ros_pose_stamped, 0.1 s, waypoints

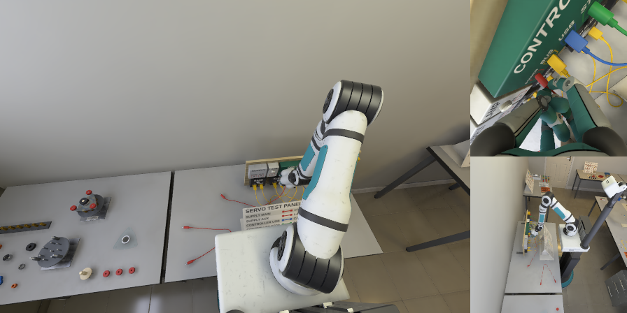R 486 -170 975, 47 -3 -88, -84 30 -46, 16, tips 0 32 87, 11 -4 145, -8 -8 125, -5 0 140, 18 4 102. Base. Camera 16 175 1875, 59 -9 -80, -14 -99 0
pose: {position: {x: 0.4857, y: -0.1696, z: 0.9755}, orientation: {x: -0.573, y: 0.783, z: -0.155, w: 0.188}}
gripper: {position: 0.0160}
thumb: {thumb_x: 0.0000, thumb_y: 0.0322, thumb_z: 0.0867}
index: {index_x: 0.0110, index_y: -0.0035, index_z: 0.1453}
middle: {middle_x: -0.0076, middle_y: -0.0083, middle_z: 0.1252}
ring: {ring_x: -0.0045, ring_y: -0.0003, ring_z: 0.1401}
little: {little_x: 0.0185, little_y: 0.0036, little_z: 0.1022}
base: {forward: 0.0000, left: 0.0000, turn_left: 0.000}

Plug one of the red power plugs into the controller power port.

pose: {position: {x: 0.4846, y: -0.1693, z: 0.9757}, orientation: {x: -0.571, y: 0.783, z: -0.157, w: 0.190}}
gripper: {position: 0.0258}
thumb: {thumb_x: 0.0000, thumb_y: 0.0280, thumb_z: 0.0999}
index: {index_x: 0.0210, index_y: -0.0065, index_z: 0.1453}
middle: {middle_x: -0.0127, middle_y: -0.0179, middle_z: 0.1097}
ring: {ring_x: -0.0104, ring_y: 0.0077, ring_z: 0.1411}
little: {little_x: 0.0199, little_y: 0.0061, little_z: 0.0929}
base: {forward: -0.0004, left: -0.0003, turn_left: 0.000}
